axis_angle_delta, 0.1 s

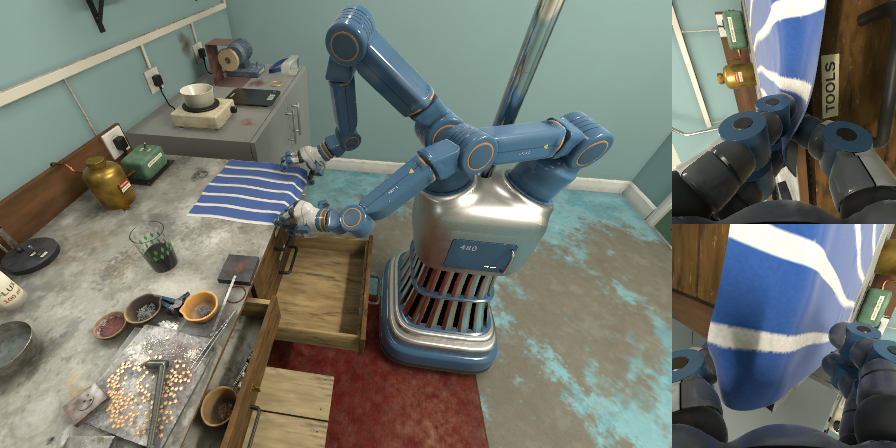R -10 -603 753, 25 -79 -57, 18 -54 82, 66, tips 0 -45 116, 15 44 117, -15 44 117. L 236 -574 771, -21 -94 -28, 6 27 -96, 0, tips 0 12 115, 17 0 116, -16 -2 117. Camera 831 -347 1342, -72 -10 -69, -14 99 1

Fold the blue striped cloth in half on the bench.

right position: 0.0 0.9 0.2; rotation: 0.88 0.23 0.42 1.2; gripper: 5.7; thumb: 0.0 0.5 0.0; index: 0.0 -0.5 0.0; middle: 0.0 -0.5 0.0
left position: 0.0 0.0 0.0; thumb: 0.0 -0.6 -0.4; index: -0.2 0.4 -0.2; middle: 0.1 0.5 -0.4
